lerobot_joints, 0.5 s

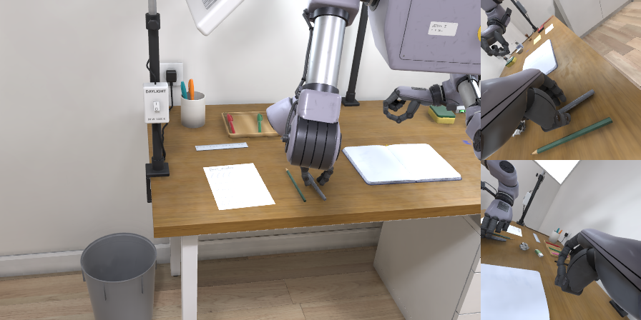R joints -6 -3 113 65 -89 -63, 365 -38 860, -1 55 -84, 25 81 53, 0, tips 15 39 108, 21 50 109, 5 44 68, -12 41 60, -27 39 55. L joints -45 6 131 40 -73 -74, 145 188 760, 0 0 -100, -33 94 0, 24, tips 15 -27 124, 22 -66 125, 5 -66 125, -11 -40 66, -27 -38 60. Torso joints 566. Base. Camera -1018 391 1479, 87 0 -50, 3 -100 5
{"right_j1.pos": -6.1, "right_j2.pos": -3.2, "right_j3.pos": 112.5, "right_j4.pos": 64.9, "right_j5.pos": -88.9, "right_j6.pos": -63.3, "right_grip.pos": 0, "right_thumb_x.pos": 15.1, "right_thumb_y.pos": 39.1, "right_thumb_z.pos": 107.6, "right_index_x.pos": 21.1, "right_index_y.pos": 49.6, "right_index_z.pos": 108.7, "right_middle_x.pos": 5.0, "right_middle_y.pos": 44.0, "right_middle_z.pos": 67.7, "right_ring_x.pos": -11.5, "right_ring_y.pos": 41.0, "right_ring_z.pos": 60.3, "right_little_x.pos": -27.4, "right_little_y.pos": 38.7, "right_little_z.pos": 54.8, "left_j1.pos": -45.2, "left_j2.pos": 5.9, "left_j3.pos": 130.9, "left_j4.pos": 39.5, "left_j5.pos": -72.5, "left_j6.pos": -74.0, "left_grip.pos": 25, "left_thumb_x.pos": 15.2, "left_thumb_y.pos": -27.3, "left_thumb_z.pos": 124.0, "left_index_x.pos": 22.2, "left_index_y.pos": -66.5, "left_index_z.pos": 125.2, "left_middle_x.pos": 5.0, "left_middle_y.pos": -66.3, "left_middle_z.pos": 124.9, "left_ring_x.pos": -11.3, "left_ring_y.pos": -40.2, "left_ring_z.pos": 66.5, "left_little_x.pos": -27.0, "left_little_y.pos": -37.6, "left_little_z.pos": 59.9, "t1.pos": 565.7, "forward.pos": 0.0, "left.pos": 0.0, "turn_left.pos": 0.0}

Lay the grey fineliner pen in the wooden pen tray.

{"right_j1.pos": -6.0, "right_j2.pos": -3.2, "right_j3.pos": 112.5, "right_j4.pos": 64.9, "right_j5.pos": -88.9, "right_j6.pos": -63.3, "right_grip.pos": 0, "right_thumb_x.pos": 15.6, "right_thumb_y.pos": 39.9, "right_thumb_z.pos": 106.8, "right_index_x.pos": 21.1, "right_index_y.pos": 48.1, "right_index_z.pos": 107.9, "right_middle_x.pos": 5.0, "right_middle_y.pos": 44.0, "right_middle_z.pos": 67.8, "right_ring_x.pos": -11.6, "right_ring_y.pos": 40.8, "right_ring_z.pos": 60.3, "right_little_x.pos": -27.4, "right_little_y.pos": 38.7, "right_little_z.pos": 54.8, "left_j1.pos": -44.9, "left_j2.pos": 5.9, "left_j3.pos": 129.7, "left_j4.pos": 39.7, "left_j5.pos": -71.8, "left_j6.pos": -74.6, "left_grip.pos": 25, "left_thumb_x.pos": 15.3, "left_thumb_y.pos": -27.4, "left_thumb_z.pos": 124.0, "left_index_x.pos": 22.2, "left_index_y.pos": -65.9, "left_index_z.pos": 125.5, "left_middle_x.pos": 5.0, "left_middle_y.pos": -66.4, "left_middle_z.pos": 124.9, "left_ring_x.pos": -11.3, "left_ring_y.pos": -40.2, "left_ring_z.pos": 66.6, "left_little_x.pos": -27.0, "left_little_y.pos": -37.6, "left_little_z.pos": 60.0, "t1.pos": 565.6, "forward.pos": -0.1, "left.pos": 0.1, "turn_left.pos": 0.0}
